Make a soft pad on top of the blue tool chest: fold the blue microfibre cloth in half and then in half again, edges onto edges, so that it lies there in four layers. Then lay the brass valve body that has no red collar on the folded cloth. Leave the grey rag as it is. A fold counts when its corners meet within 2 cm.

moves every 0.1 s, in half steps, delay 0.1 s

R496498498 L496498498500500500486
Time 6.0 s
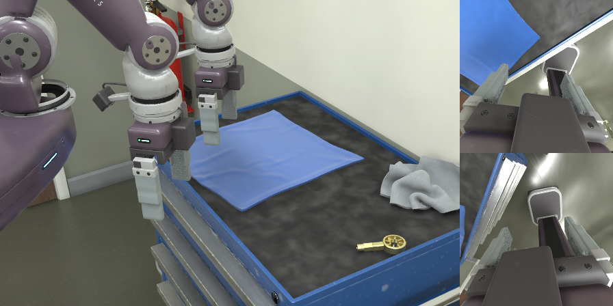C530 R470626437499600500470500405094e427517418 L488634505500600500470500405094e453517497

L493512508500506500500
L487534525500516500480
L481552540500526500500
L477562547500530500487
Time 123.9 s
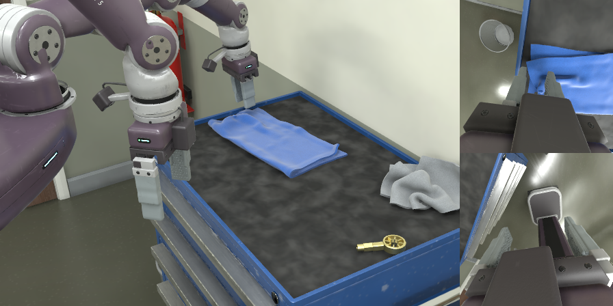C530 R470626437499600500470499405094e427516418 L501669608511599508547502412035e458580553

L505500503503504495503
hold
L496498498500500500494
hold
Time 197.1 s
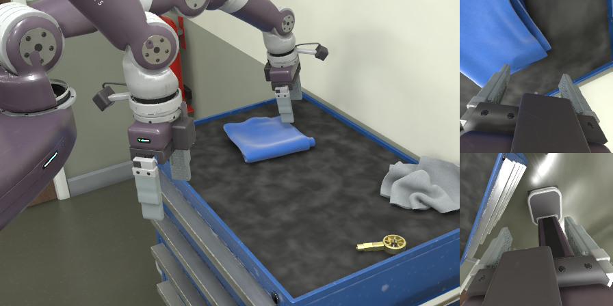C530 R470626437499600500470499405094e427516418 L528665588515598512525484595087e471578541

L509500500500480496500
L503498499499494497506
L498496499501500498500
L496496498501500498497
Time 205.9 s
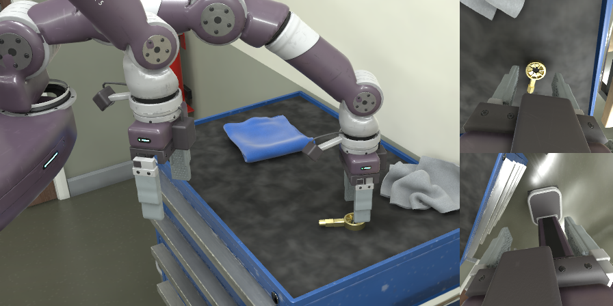C530 R470626437499600500470499405094e427516418 L549669487501600500507500400060e490573487

hold
hold
hold
hold
L498500499
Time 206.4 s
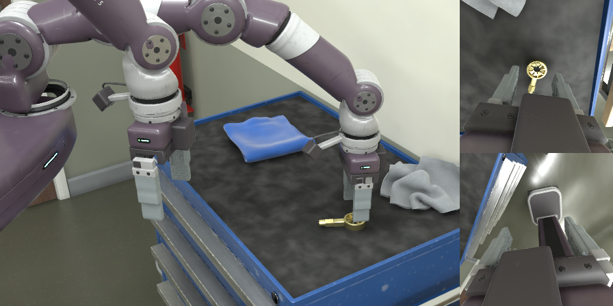C530 R470626437499600500470499405094e427516418 L548669487500600501507501400060e490573488

hold
hold
hold
L492510498497506501497
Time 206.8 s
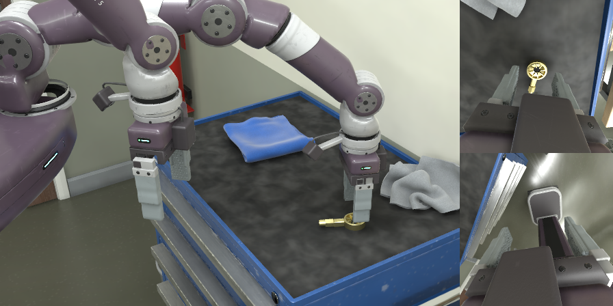C530 R470626437499600500470499405094e427516418 L548669488500600501507501400060e490573488

L489524499497512501506
L492530498
L495528497
L496516498
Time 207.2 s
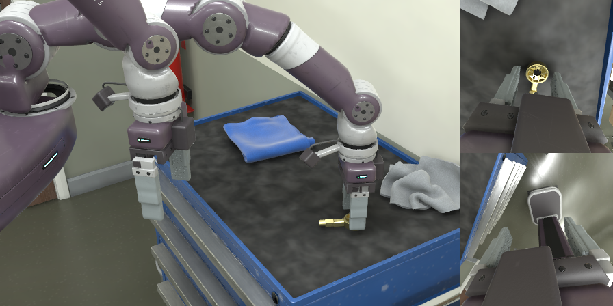C530 R470626437499600500470499405094e427516418 L547675487500600499502499400056e491577488

L496504498
hold
L496496498501500498472
hold
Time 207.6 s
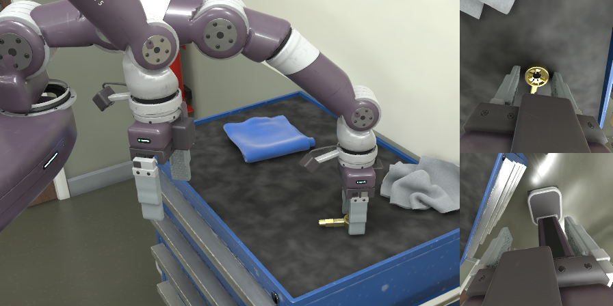C530 R470626437499600500470499405094e427516418 L547676487500600500502500400055e491579488

hold
hold
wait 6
L494462506
L491428516
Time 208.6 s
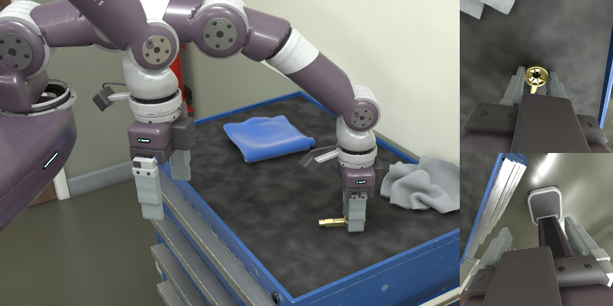C530 R470626437499600500470499405094e427516418 L547676487500600500502500400040e491578488

L483416539
L473428563
L466454584
L463478598
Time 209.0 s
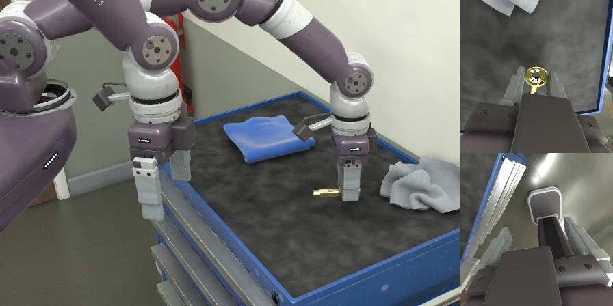C530 R470626437499600500470499405094e427516418 L544662495501600500502500400040e488563492

L462490600
L463490601
L462490600
L460494599
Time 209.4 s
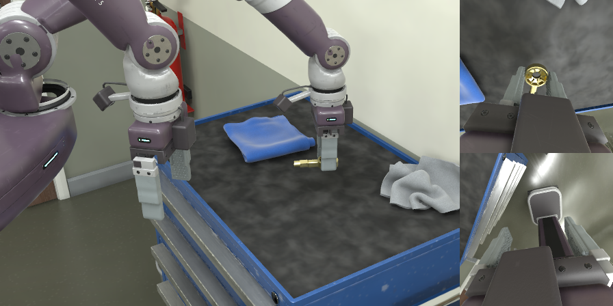C530 R470626437499600500470499405094e427516418 L537659517501600499502499400040e484557505

L461498602
L461500602
L461502602
L463504598
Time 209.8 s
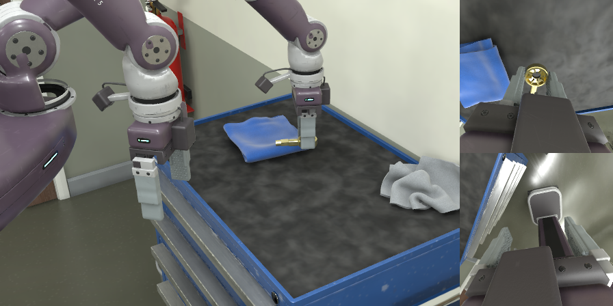C530 R470626437499600500470499405094e427516418 L529659539500600499502499400040e480557518

L464512596
L465522595
L469536579
L475544559
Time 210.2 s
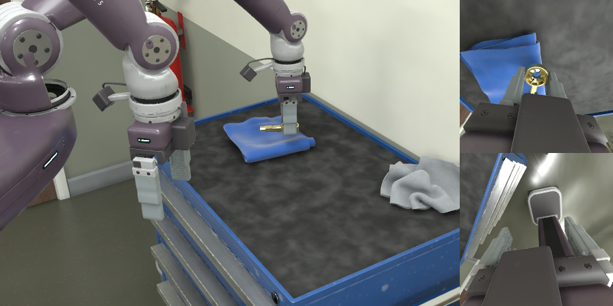C530 R470626437499600500470499405094e427516418 L522662560500600499502499400040e476563530

L486528531
L495508509
L496498498500502500500
hold
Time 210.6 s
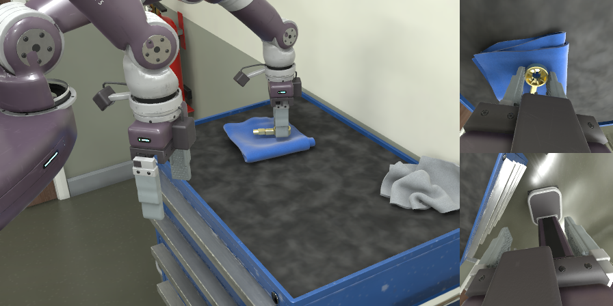C530 R470626437499600500470499405094e427516418 L519669568500600500502500400040e474570535

L496496498500500500500
hold
L498500499
L498504499
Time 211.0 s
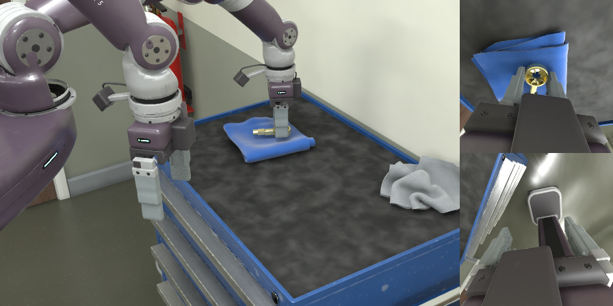C530 R470626437499600500470499405094e427516418 L519669568500600500501500400040e474570535

L496506498
L496504498
L496504498
L496506498
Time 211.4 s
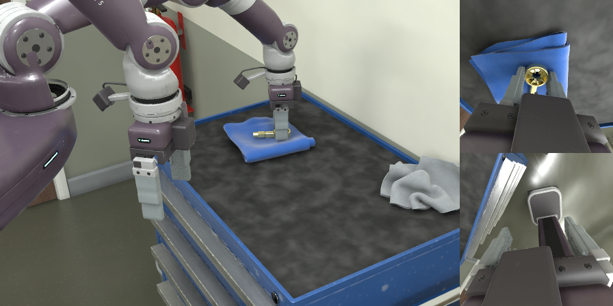C530 R470626437499600500470499405094e427516418 L519671568500600500501500400040e474572535

L496506498
L496506498
L499506497
L498494499
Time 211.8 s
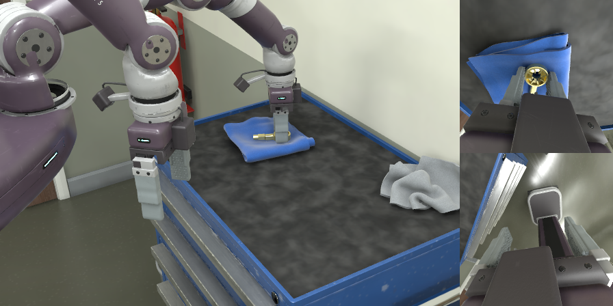C530 R470626437499600500470499405094e427516418 L519672568500600500501500400040e474573535

L496492498
hold
hold
hold
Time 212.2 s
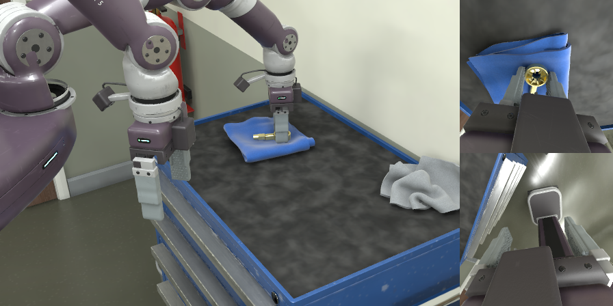C530 R470626437499600500470499405094e427516418 L519672568500600500501500400040e474573535

hold
L496498498500500500515
L496498498500500500510
hold
L498496499
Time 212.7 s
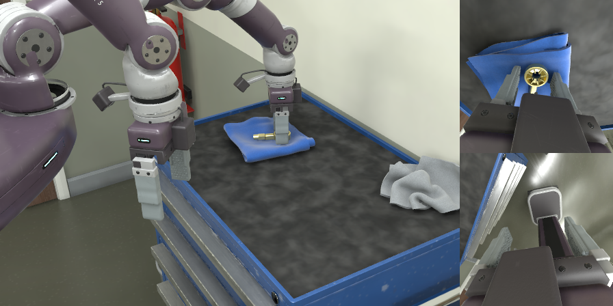C530 R470626437499600500470499405094e427516418 L519672568500600500501500400052e474573535

hold
hold
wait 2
L495464497500500500504
L494426494500500500509
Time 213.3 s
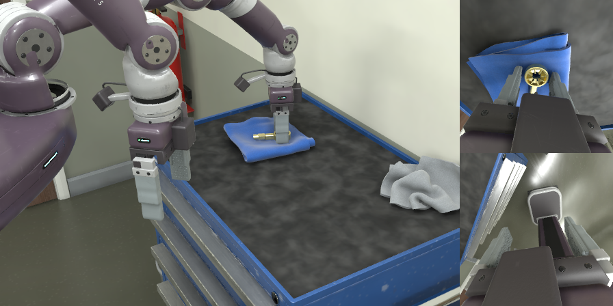C530 R470626437499600500470499405094e427516418 L519672568500600500501500400050e474573535

L485404490
L476398482500500500506
L462402473
L453410465500500500506
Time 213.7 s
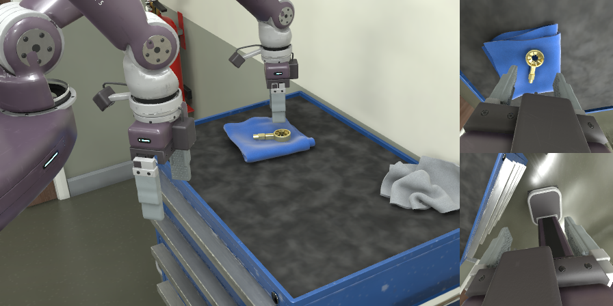C530 R470626437499600500470499405094e427516418 L516655566500600500501500400065e471556533

L446422461
L448438462
L466464475
L485486490
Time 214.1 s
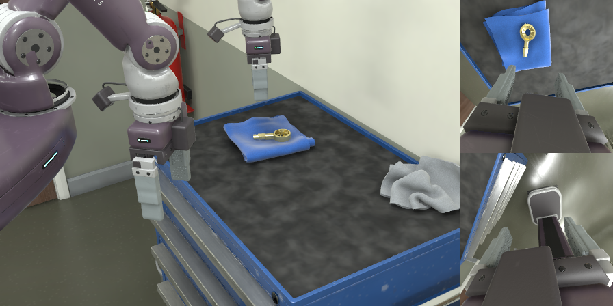C530 R470626437499600500470499405094e427516418 L506639559501600501501501400071e463537526

hold
hold
hold
hold
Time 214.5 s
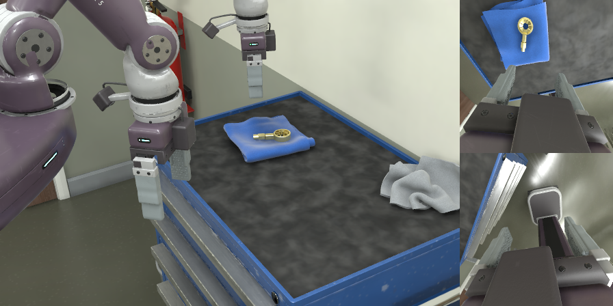C530 R470626437499600500470499405094e427516418 L505637558500600500501500400071e462535526

hold
L496496495
hold
hold
